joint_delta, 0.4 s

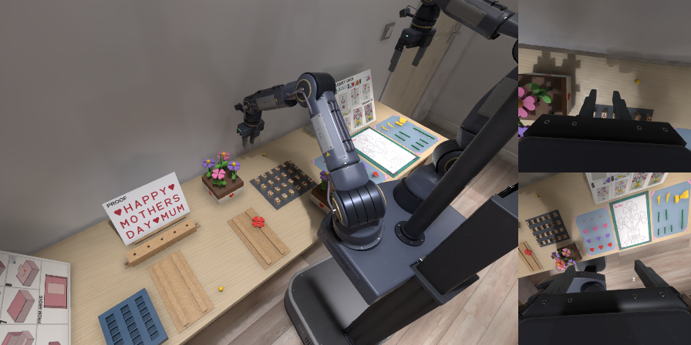R joints -36 7 -26 76 -17 101 8, 402 -252 522, 0 0 -100, 0 -100 0, 110. L joints -15 61 -38 68 16 47 -2, 635 251 150, 15 4 -99, 20 -98 0, 30. Torso joints 594. Base. Camera -189 653 924, 60 -34 -73, -45 -89 4

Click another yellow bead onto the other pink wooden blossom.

R500500500498500502500500 L448605496456532437577500 T499 B500500500
